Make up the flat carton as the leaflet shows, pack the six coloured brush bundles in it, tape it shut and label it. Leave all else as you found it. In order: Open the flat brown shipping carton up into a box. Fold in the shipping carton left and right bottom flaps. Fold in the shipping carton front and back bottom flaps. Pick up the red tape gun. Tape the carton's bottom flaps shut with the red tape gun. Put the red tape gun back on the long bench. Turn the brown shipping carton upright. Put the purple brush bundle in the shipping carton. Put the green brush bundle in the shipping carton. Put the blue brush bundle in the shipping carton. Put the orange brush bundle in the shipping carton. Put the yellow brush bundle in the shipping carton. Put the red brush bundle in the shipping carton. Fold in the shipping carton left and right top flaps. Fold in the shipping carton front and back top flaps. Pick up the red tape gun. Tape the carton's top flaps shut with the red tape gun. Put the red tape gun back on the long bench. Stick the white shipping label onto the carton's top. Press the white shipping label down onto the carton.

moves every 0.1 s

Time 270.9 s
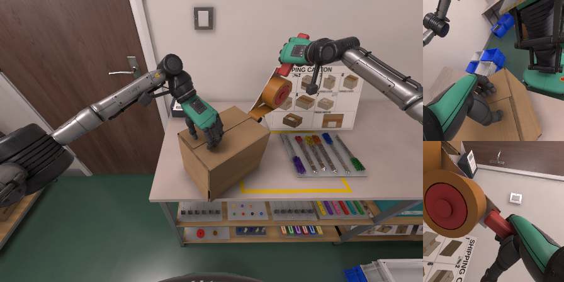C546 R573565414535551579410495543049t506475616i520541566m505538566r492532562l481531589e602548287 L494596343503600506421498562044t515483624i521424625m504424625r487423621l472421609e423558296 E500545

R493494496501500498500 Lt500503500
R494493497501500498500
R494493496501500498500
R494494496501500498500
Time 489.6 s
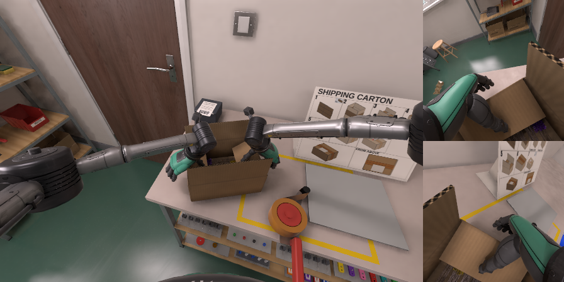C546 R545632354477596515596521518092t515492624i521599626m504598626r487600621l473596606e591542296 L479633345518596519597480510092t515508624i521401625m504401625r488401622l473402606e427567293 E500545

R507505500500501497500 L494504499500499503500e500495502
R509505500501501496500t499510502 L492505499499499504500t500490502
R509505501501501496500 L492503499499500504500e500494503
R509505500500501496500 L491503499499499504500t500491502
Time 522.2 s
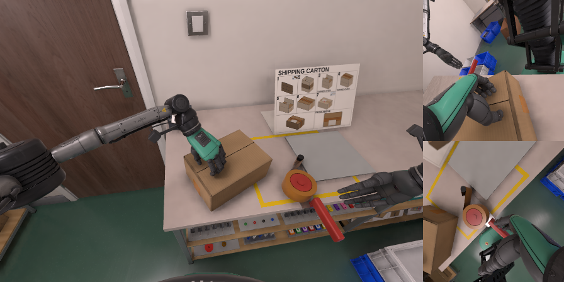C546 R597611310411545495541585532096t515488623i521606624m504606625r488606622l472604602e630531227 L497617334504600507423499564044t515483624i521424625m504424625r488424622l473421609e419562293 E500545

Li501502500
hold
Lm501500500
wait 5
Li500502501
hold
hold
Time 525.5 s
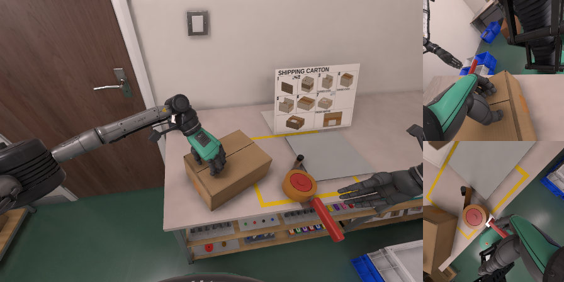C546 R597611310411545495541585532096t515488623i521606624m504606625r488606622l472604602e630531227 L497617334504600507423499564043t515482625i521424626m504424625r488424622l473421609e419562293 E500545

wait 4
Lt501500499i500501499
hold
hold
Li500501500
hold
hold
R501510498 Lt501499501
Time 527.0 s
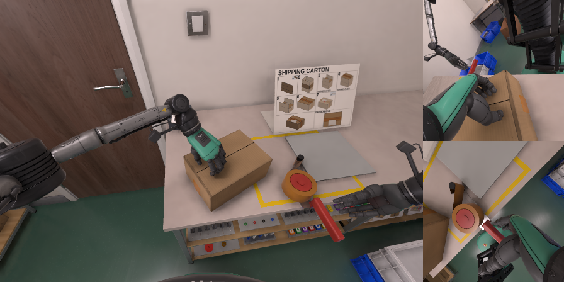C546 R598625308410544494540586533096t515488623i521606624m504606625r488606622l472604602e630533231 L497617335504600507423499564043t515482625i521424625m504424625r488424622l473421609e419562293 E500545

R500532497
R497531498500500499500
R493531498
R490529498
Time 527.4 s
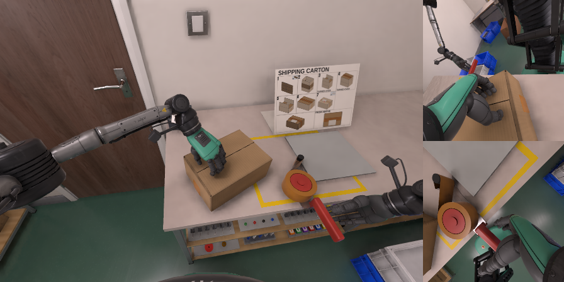C546 R596638306411544493540586533096t515488623i521606624m504606625r488606622l472604602e630537238 L497617335504600507423499564043t515482625i521424625m504424625r488424622l473421609e419562293 E500545

R488525498
R487521497
R487517497
R485514498
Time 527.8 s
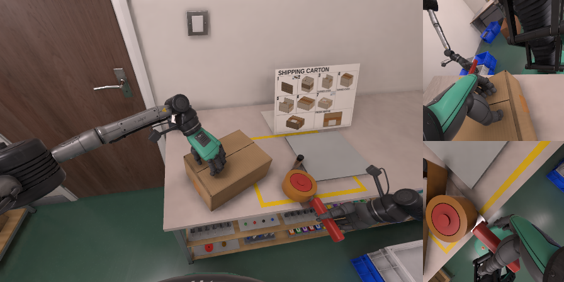C546 R591646305411545494540585533096t515488623i521606624m504606625r488606622l472604602e629540243 L497617335504600507423499564043t515482625i521424625m504424625r488424622l473421609e419562293 E500545

R483512498
R482509498
R484507498
R487505499
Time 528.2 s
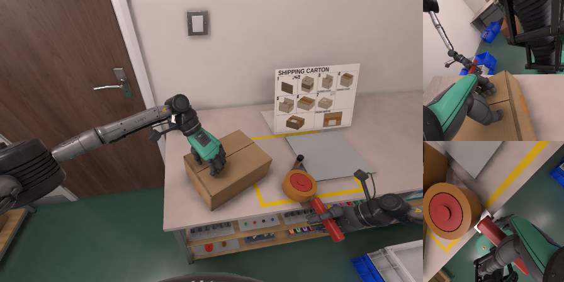C546 R584650304411545494540585533096t515488623i521606624m504606625r488606622l472604602e628542245 L497617335504600507423499564043t515482625i521424625m504424625r488424622l473421609e419562293 E500545

R490504499 Li500500501
R492503499
R493503499
R494502499
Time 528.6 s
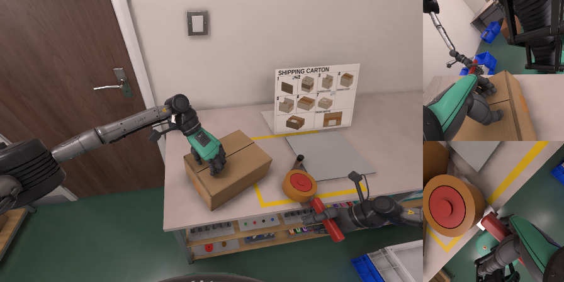C546 R581651304411545494541585533096t515488623i521606624m504606625r488606622l472604602e628543246 L497617335504600507423499564043t515482625i521424626m504424625r488424622l473421609e419562293 E500545

R495501499 Li500500499
R496501500
Lt500501500
hold
R500500500
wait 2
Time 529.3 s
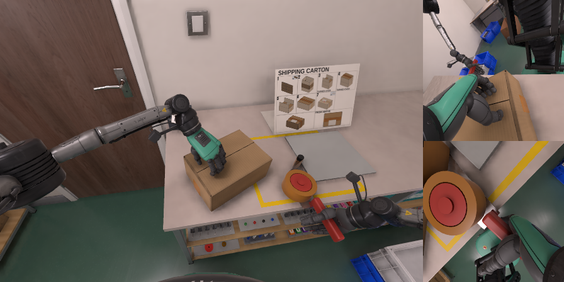C546 R580652304411545494541585533096t515488623i521606624m504606625r488606622l472604602e628544246 L497617335504600507423499564043t515483624i521424625m504424625r488424622l473421609e419562293 E500545

hold
hold
Li499500501
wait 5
Li500499500
Rt500501500
hold
Rt500501500
Rt500501500
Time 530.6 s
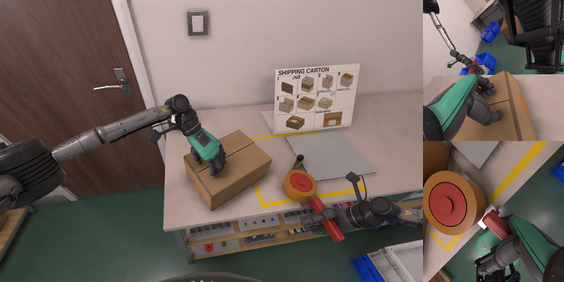C546 R580652304411545494541585533096t515490623i521606624m504606625r488606622l472604602e628544246 L497617334504600507423499564043t515482624i521424626m504424625r488424622l473421609e419562293 E500545

hold
Rt500502500
Rt500503500 Li501499500
hold
Lt501501500
Li500499500
Rt500501501
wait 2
Rt500500499
hold
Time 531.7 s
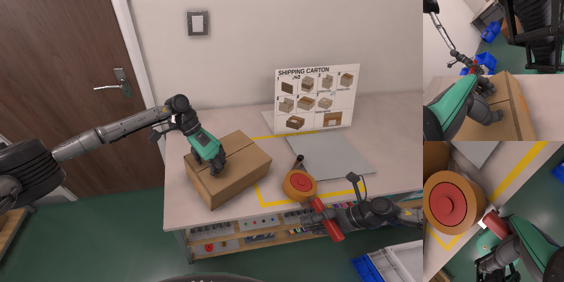C546 R580652304411545494541585533096t516493624i521606624m504606625r488606622l472604602e628544246 L497617335504600507423499564043t515482624i521424625m504424625r488424622l473421609e419562293 E500545

Li500499500
Rt500500501
Rt500500501
hold
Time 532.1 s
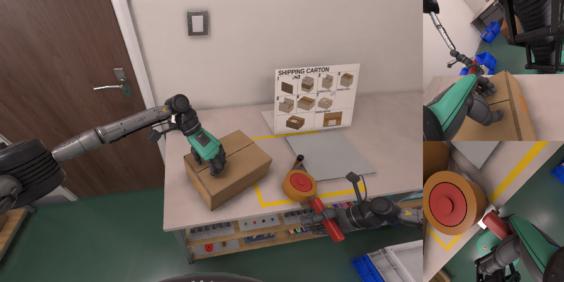C546 R580652304411545494541585533096t516492624i521606624m504606625r488606622l472604602e628544246 L497617335504600507423499564043t515482624i521424625m504424625r488424622l473421609e419562293 E500545

hold
R498500500t500500499
R497500500 Lt500501500
R497500500
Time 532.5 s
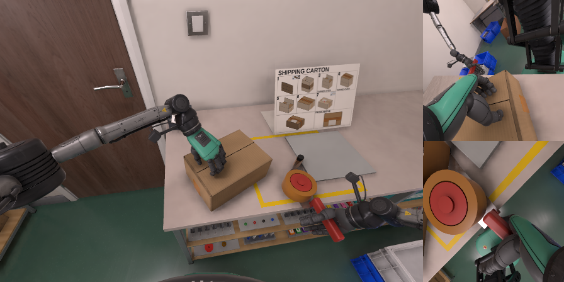C546 R579652304411545494541585533096t516493623i521606624m504606625r488606622l472604602e628544246 L497617335504600507423499564043t515482624i521424625m504424625r488424622l473421609e419562293 E500545

Rt500499500
hold
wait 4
R500500499
hold
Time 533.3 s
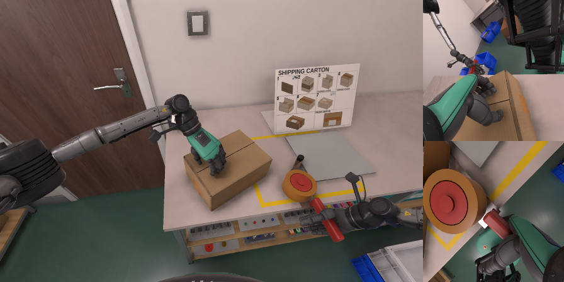C546 R579652303411545494541585533096t516492623i521606624m504606625r488606622l472604602e628544246 L497617335504600507423499564043t515483624i521424625m504424625r488424622l473421609e419562293 E500545

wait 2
Rt500500501 Lt500501501i499500500
Rt500486496
Rt499479492
Rt499479490
Rt498486492
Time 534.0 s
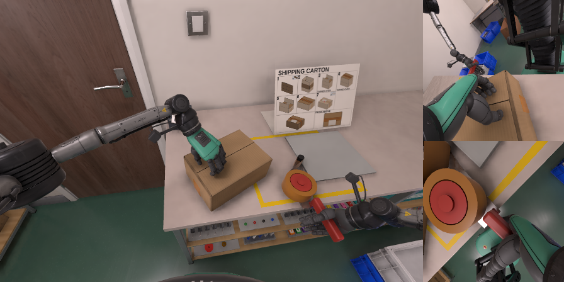C546 R579652303411545494541585533096t515473617i521606624m504606625r488606622l472604602e628544246 L497617334504600507423499564043t515482625i521424625m504424625r488424622l473421609e419562293 E500545

Rt499495496 Li500499501
Rt500499499
Rt501501501 Lt501501500
Rt500503502
Rt499503502 Lt501502499i501499500
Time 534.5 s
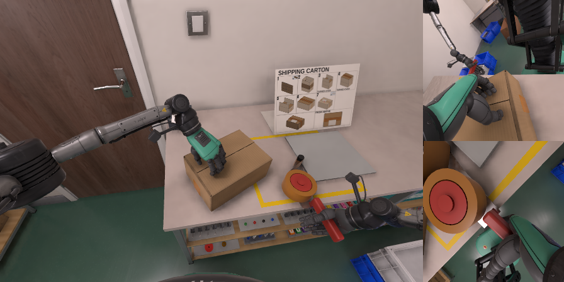C546 R579652303411545494541585533096t515470615i521606624m504606625r488606622l472604602e628544246 L497617334504600507423499564043t515482625i521424626m504424625r488424622l473421609e419562293 E500545

Rt499502501
Rt497503501
Rt494502500
Rt494501500i500496501m500492500r500495500l500495503 Li500499500
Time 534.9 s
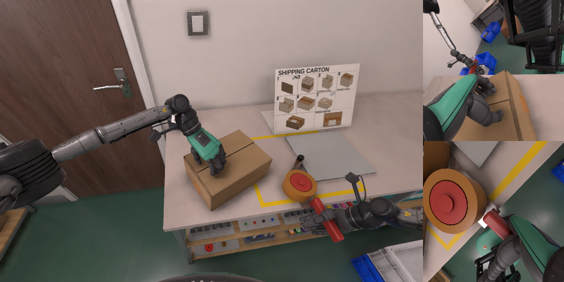C546 R579652303411545494541585533096t510473616i521606624m504606625r488606622l472604602e628544246 L497617335504600507423499564044t515483624i521424626m504424625r488424622l473421609e419562293 E500545

Ri501492502m500482501r499487502l499488506
Ri501482504m499482501r498482503l496484507 Lt500501501
Ri503481503m498487502r496481502l496484506
Ri503481502m500482498r498482500l497483504
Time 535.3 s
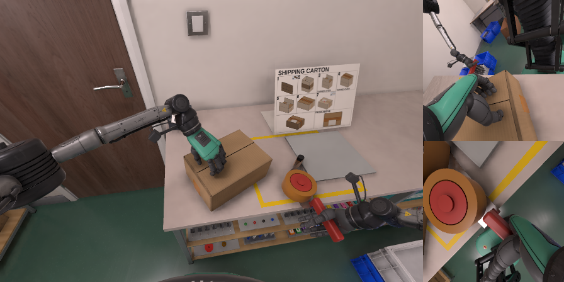C546 R579652303411545494541585533096t507473616i523586628m503587627r485585625l468586610e628544246 L497617335504600507423499564043t515483624i521424625m504424625r488424622l473421609e419562293 E500545

Ri502481500m501482497r500482499l499483503
Ri500482499m502483496r502482497l501484501
Ri498482497m501484494r502483496l504485500
Ri498482496m501484493r502483495l505485499
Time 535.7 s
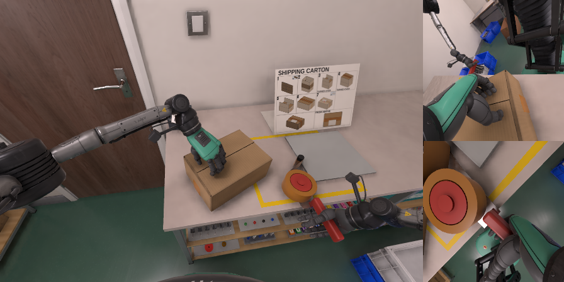C546 R579652303411545494541585533075t507473616i523564626m505563621r486563621l470566612e628544246 L497617335504600507423499564043t515483624i521424625m504424625r488424622l473421609e419562293 E500545

Ri498483494m500485492r502484494l506486497 Li499499500
Ri498483493m500486491r502485493l506486496
Ri498484492m500487490r502485491l505486495
Ri498487492m500488489r502486490l505487494 Li500499500
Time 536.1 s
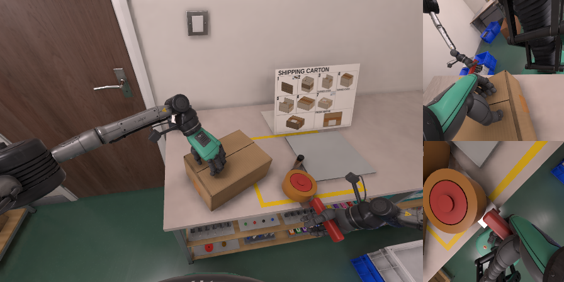C546 R579652303411545494541585533055t507473616i521542618m505545609r489544612l477547607e628544246 L497617334504600507423499564043t515483624i521424625m504424625r488424622l473421609e419562293 E500545

Ri498490493m500489489r502487490l505487493
Ri499491492m500490488r502488489l505488492
Ri500492492m501491488r501489488l504491493
Rm501492487r501490487l503494494
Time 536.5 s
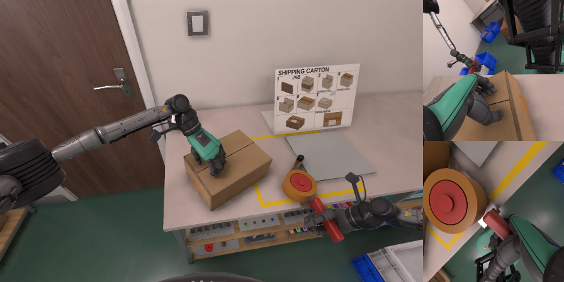C546 R579652303411545494541585533044t507473615i520531608m505533594r491528598l481533598e628544246 L497617334504600507423499564043t515483624i521424625m504424625r488424622l473421609e419562293 E500545

Ri501498496m500493487r501493488l503497495
Rt499501500m500496489r501495490l503498496
Rt499502500i500501500m500499492r501498492l503499496
hold
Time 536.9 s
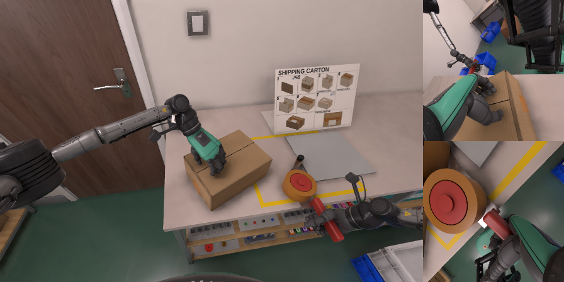C546 R579652303411545494541585533040t507474616i520531606m506528581r492523586l482529592e628544246 L497617335504600507423499564043t515482624i521424625m504424625r488424622l473421609e419562293 E500545

hold
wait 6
Ri500502498m500503497r499504498l500506501
Ri499501497m500502495r499500494l503499496
Rm500502495r500500493l503498494
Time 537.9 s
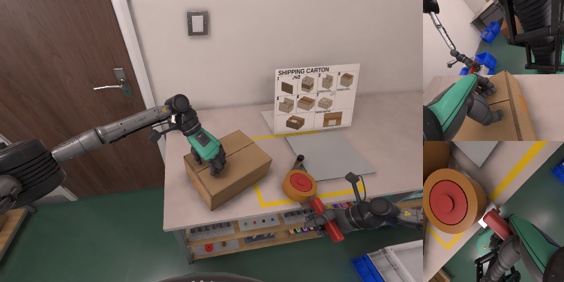C546 R579652303411545494541585533041t507475616i520532604m506530577r492526583l481531591e628544246 L497617335504600507423499564043t515482624i521424625m504424625r488424622l473421609e419562293 E500545

Ri500501499m500502495r500499492l504496492 Li501499501
Ri500501500m500503496r500501494
Ri500502500m500503496r499502495l503500495
Rm500503496r499502496l503500495
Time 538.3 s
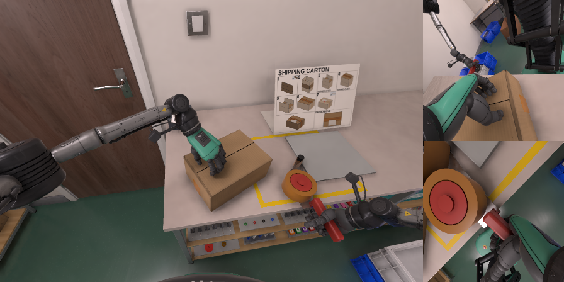C546 R579652303411545493541585533043t507475616i519533603m506533571r492525574l482527583e628544246 L497617335504600507423499564043t515482624i521424626m504424625r488424622l473421609e419562293 E500545

Ri500501499m500503496r499502496l502500495 Li500499500
hold
hold
Rm500503497r500503496l502500495
Ri500501499
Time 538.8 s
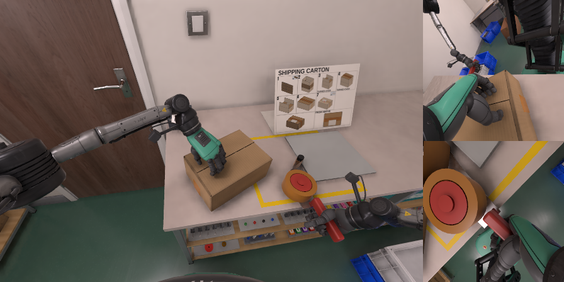C546 R579652303411545494541585533046t507475616i519534602m506537567r492529568l482527576e628544246 L497617335504600507423499564043t515482624i521424626m504424625r488424622l473421609e419562293 E500545

Rm500503497r499503496l502501495 Li500499500
Ri500501499m500503496r499503496l502501495
Ri500501499r499503496
Rm499503496r499503497l501501495 Lt500502500
Ri500501499m499503496r499503497l501501496
hold
Rm500502498r500503497l501502496
Rm501504497r500503496l501502496
Rl501502496 Li500499500
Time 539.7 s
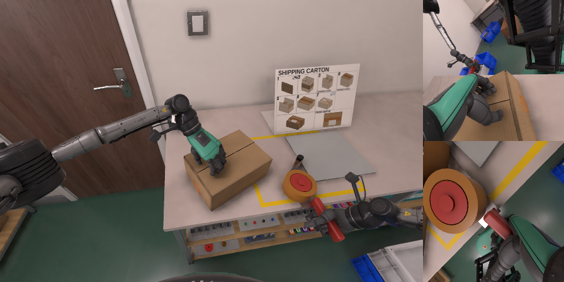C546 R579651303411545493541585533048t507475615i519536600m506539566r491533563l481530565e628544246 L497617335504600507423499564043t515483624i521424625m504424625r488424622l473421609e420562293 E500545

Rm502504496l501502496
Rm501503496r499503495l501502496
Rm500503495l501502496
Rr498502495l500502496 Lt500502500
Rm499502498r499503496l500502496
Rm498504497l500503496
hold
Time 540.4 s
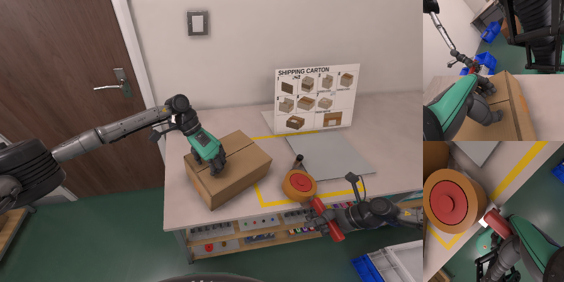C546 R579651303411545493541585533048t507475615i519536600m505539566r490534562l480532561e628544246 L497617335504600507423499564044t515483624i521424625m504424625r488424622l473421609e420562293 E500545

Rr500503496l501502496
Rm500503496
Rm501503495
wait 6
Lt500501501
hold
hold
hold
hold
hold
Lt500502500
hold
hold
hold
hold
Lt500502499
